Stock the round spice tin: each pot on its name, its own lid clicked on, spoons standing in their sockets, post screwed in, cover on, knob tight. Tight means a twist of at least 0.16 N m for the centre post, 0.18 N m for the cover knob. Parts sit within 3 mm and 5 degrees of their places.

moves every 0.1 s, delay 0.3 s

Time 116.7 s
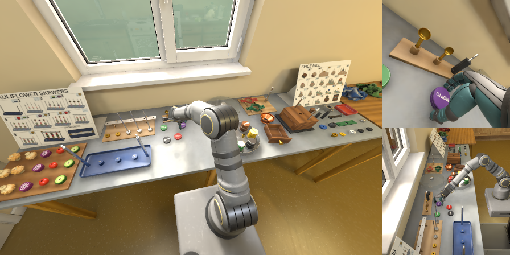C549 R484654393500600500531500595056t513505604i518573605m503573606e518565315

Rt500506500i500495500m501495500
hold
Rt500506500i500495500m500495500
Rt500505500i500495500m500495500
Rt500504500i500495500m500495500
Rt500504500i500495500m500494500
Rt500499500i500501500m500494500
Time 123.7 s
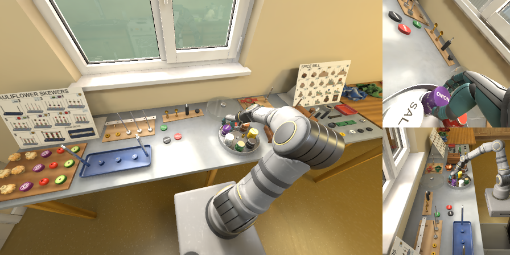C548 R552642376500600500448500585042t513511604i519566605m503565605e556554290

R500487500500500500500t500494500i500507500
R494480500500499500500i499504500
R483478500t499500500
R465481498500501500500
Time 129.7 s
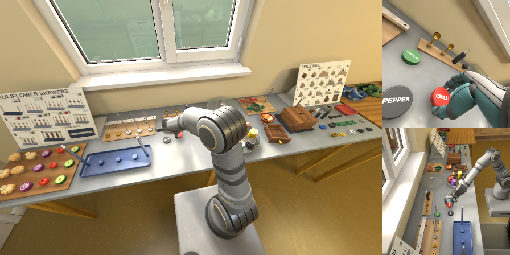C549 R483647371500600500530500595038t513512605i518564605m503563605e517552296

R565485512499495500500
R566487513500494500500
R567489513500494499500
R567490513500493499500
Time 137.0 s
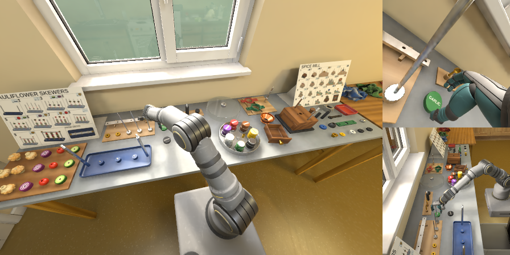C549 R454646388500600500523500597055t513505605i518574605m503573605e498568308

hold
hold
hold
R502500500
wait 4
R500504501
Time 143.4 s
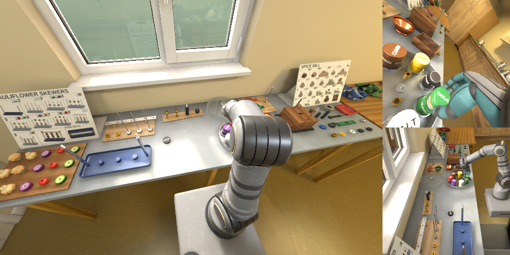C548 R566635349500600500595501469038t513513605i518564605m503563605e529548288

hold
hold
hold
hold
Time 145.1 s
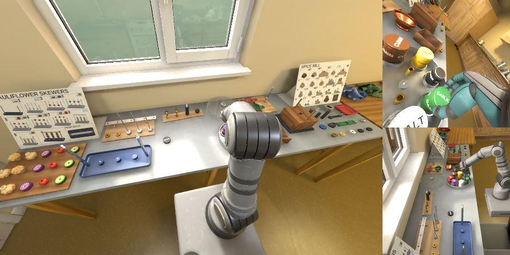C548 R566641349500600500595500469038t513513605i518564605m503563605e527549291

R500502501
hold
R500500501
Rt501525494m502490497
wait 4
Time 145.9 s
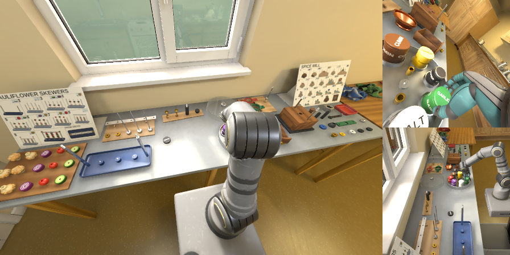C548 R566641349500600500595500469038t513513605i518564605m503563605e527549291

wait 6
Rt501520496i499487498m500492498
R500502500t500508499i499495499m500497499
Rt500499500i500501500m500501500
R500502501500499500500t500499500i500501500
Rt500498500i500502500m500502500
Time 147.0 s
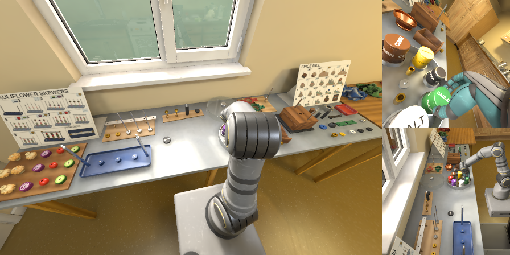C548 R566641349500600500595500469038t513513604i518564605m504563605e527549291

R500499501t500498500i500502500m500502500
R500491500t500495500i500505500m500506500
R499481500t500494500i500507500m500509500
R491474502500497500500i499506500m500507500
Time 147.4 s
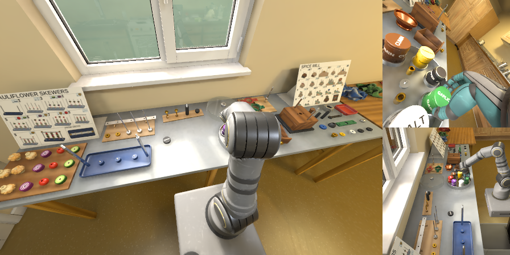C548 R566642349500600500595500470043t513510605i519566605m504565605e527549292

R480473504500492500500t500498500
R461482507499485500500
R444494509499479500500
R429503511499473500500
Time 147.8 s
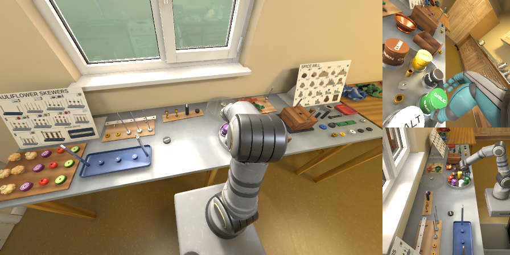C548 R564636349500600501596500472055t512505605i518573605m504573605e529548286

R421507512500469500500
R417508512500465501500
R416509512500463501500
R416509512500461501500
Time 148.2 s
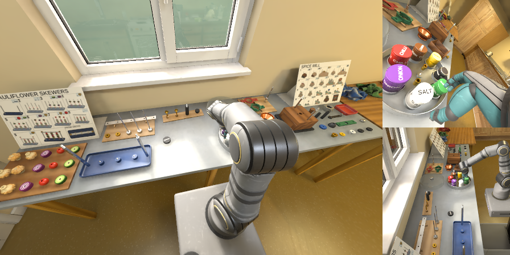C548 R545633352501600500600499497056t512505605i518573605m504573605e527547283

R416509513500461501500
R416509513500461501500
R416509513500462501500
R416509513500463501500
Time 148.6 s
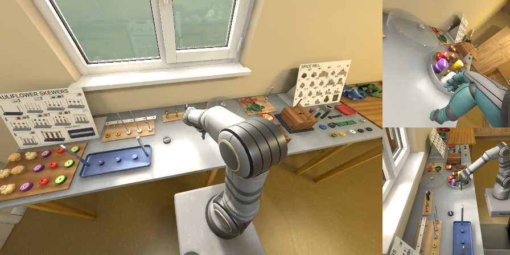C548 R516636356501600500592499539056t512505605i518573605m504573605e522548284

R416509513500465501500
R421509512500469501500
R429510511500475501500
R447513509500482501500
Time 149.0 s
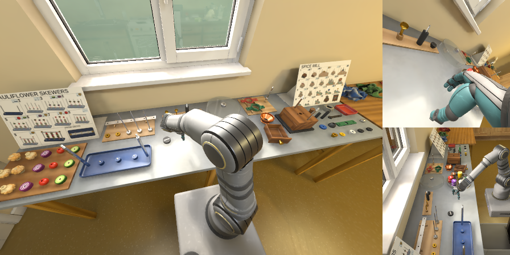C548 R488639361500600500566500575056t512505605i518573605m504573605e513551289

R466515507500488501500
R484514504
R494511502
hold
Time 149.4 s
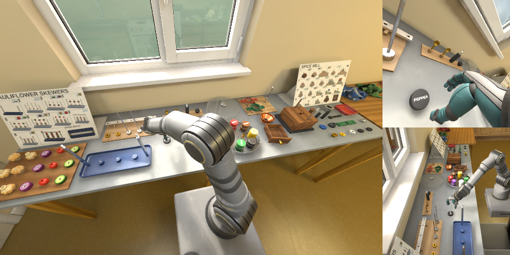C548 R465643364501600500543500590056t512505605i518573605m504573605e505556294

R500504501
hold
hold
hold
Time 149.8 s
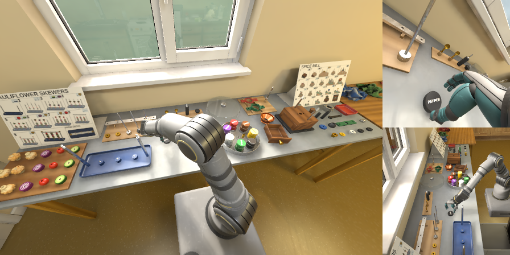C548 R462647364500600500540500592056t512505605i518573605m504573605e504557295

hold
hold
R502499501
hold
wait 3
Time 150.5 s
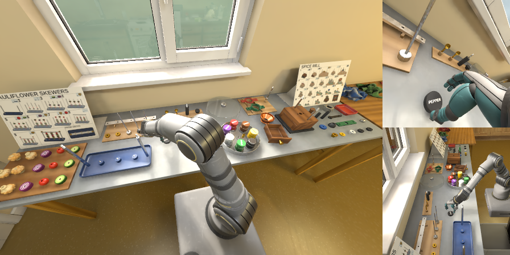C548 R462647365500600500540500592056t512505605i518573605m504573605e504557295

R501505500
R501511500
R501517500
R501518500
R501516500
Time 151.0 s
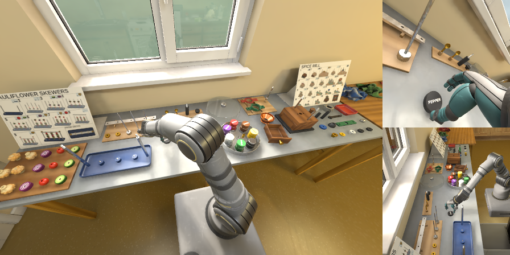C548 R463648365500600500540500592056t512505605i518573605m504573605e503557296

R501511501
R501507501
hold
R501501500
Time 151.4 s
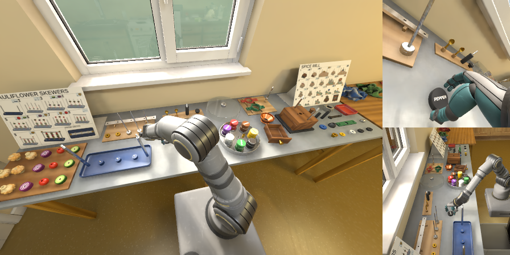C549 R462653363500600500539500592056t512505605i518573605m504573605e500559296

hold
hold
hold
Rt500505500i500495500m500495500
hold
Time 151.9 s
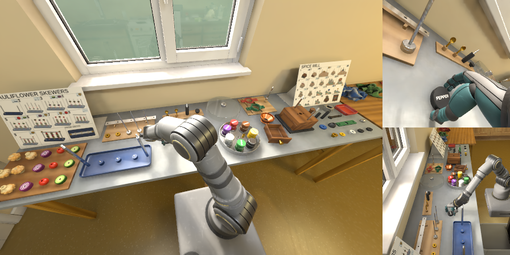C549 R462654363500600500539500592056t512505605i518573605m504573605e500559296

Rt500505500i500495500m500495500
Rt500505500i500495500m500495500
Rt500504500i500495500m500495500
Rt500504500i500495500m500495500
Rt500499500i500501500m500495500
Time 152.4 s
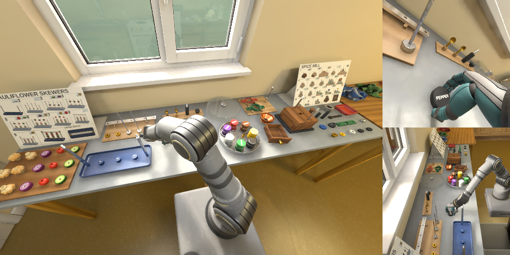C548 R463655365500600500540500592045t513510605i518568605m504568605e501560297

Rt500501500i500499500m500499500
Rt501511499i500494499m500498499
Rt501521496i500487498m500495498
Rt502526494i500484497m500492498
Rm500492498
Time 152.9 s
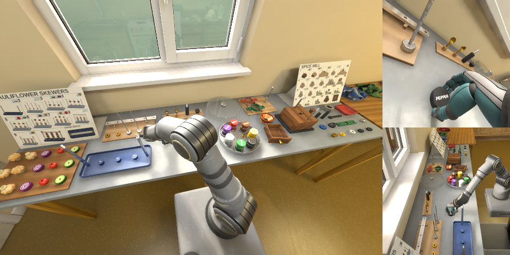C548 R463655365500600500540500592041t513511605i518565605m504564605e501560297

Rt502525494i499482496m500490498
hold
hold
Rt501518497i499487498m501493499
Rt501517497
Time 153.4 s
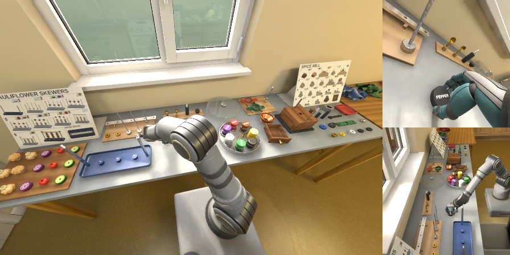C548 R463655365500600500540500592038t513513604i518565605m503563605e501560297

Rm501494498
R501499501
R502492501
R507483502500499500500
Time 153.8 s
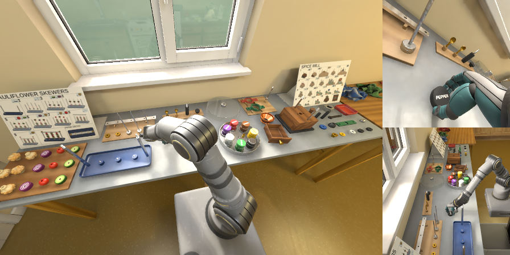C548 R463655365500600500540500592039t513512605i518565605m504563606e501560297

R522476504500496500500
R540473507500493500500
R559474511500490500500
R572477514500487500500t502521495i499486497m500493498
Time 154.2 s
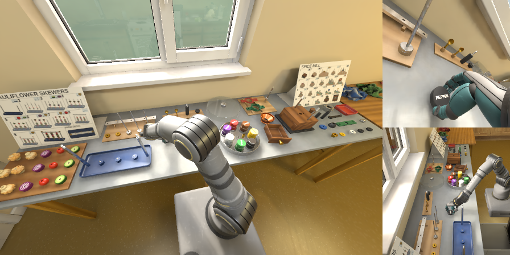C549 R464650364500600500538500593039t513512605i518565605m504563605e503557295

R580481514500485500500t502523495i499484497m500492498
R582484513500484500500t502526494i499483496
R578486510500484500500
R572488506499484500500
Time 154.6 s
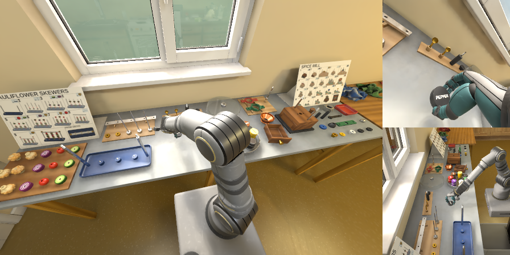C548 R487643369500600500525500597039t513513604i518565605m503563605e518550289

R566489502500485499500
R559490499500486499500
R554491498500487499500
R552491496500487499500
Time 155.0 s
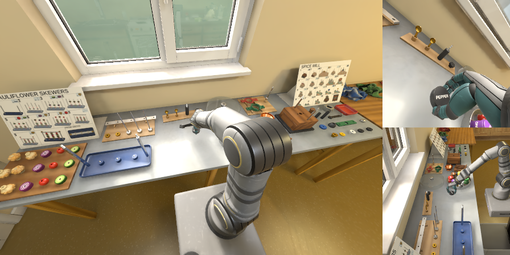C548 R512638371499600499506501600038t513513605i518565605m503563605e528547283

R555491493500487500500
R558490490501486500500
R564489487501484500500
R570487483501482500500
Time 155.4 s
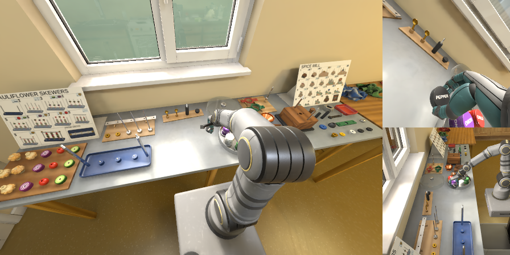C548 R531635370500600499492501600038t513513605i518565605m503563605e532546279

R575486479501482500500
R578487475500483500500
R575491474500484500500
R569498474500487500500
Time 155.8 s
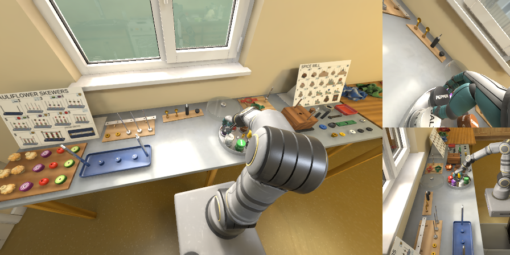C548 R554631364500600500473500596038t513513605i518565605m503563605e535546278

R555506479500490499500
R537515486500494499500
R520518493
R508515498499498500500
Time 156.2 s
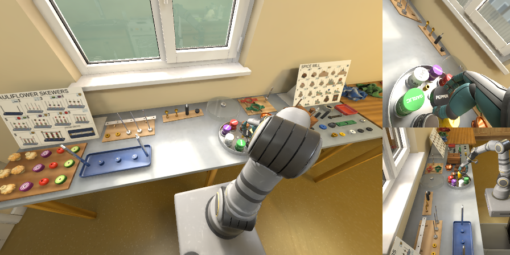C548 R577630355500600500458500591038t513513605i518565605m503563605e539548286

R502510500t500518497i499487498m501494499
hold
R500503500
hold
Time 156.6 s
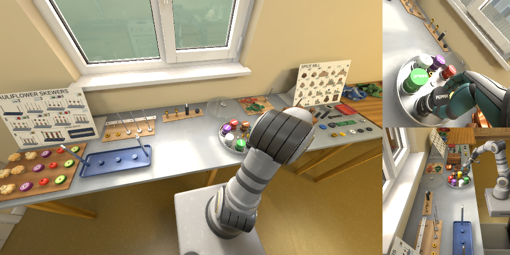C548 R582635354500600500455500589038t513513605i518565605m503563605e542550292

hold
hold
hold
hold
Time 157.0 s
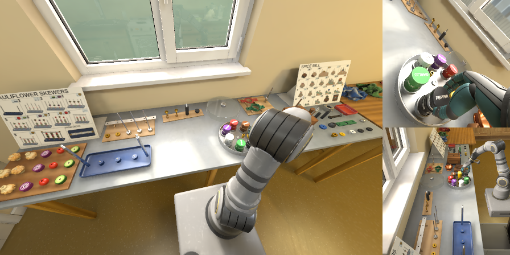C548 R582636353500600500455500589039t512512605i517564605m504563605e542550292

R499500501
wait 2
R500504501
R501509502
R501512502t502519497i500488498
R500511501
R500510500
R500509500
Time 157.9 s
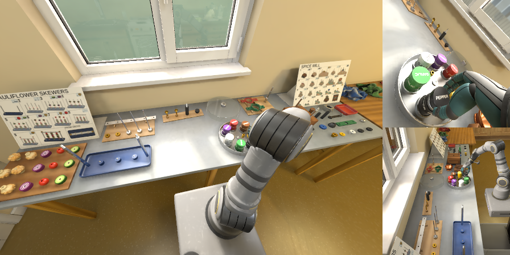C548 R582638354500600499455500589039t512512605i517564605m504563605e543551294

R500507501t502520496i499487497
hold
R499503500500500500500t503523495i499486497
Rt503526494i499485497m500493498
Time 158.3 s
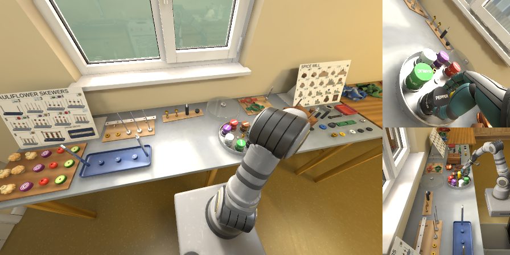C548 R582641354500600500455500589039t512512605i518564605m504563605e543551295

R500503500t504527494i499484497
hold
R500500501
hold
hold
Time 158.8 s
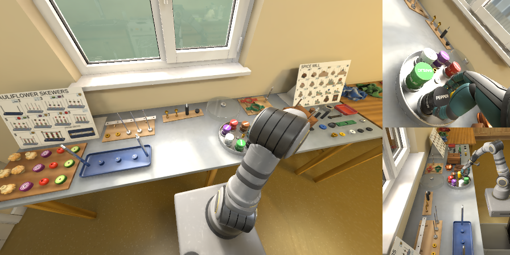C548 R582641354500600500455500589038t512512605i518564605m503562605e543551295

hold
R500500501
hold
hold
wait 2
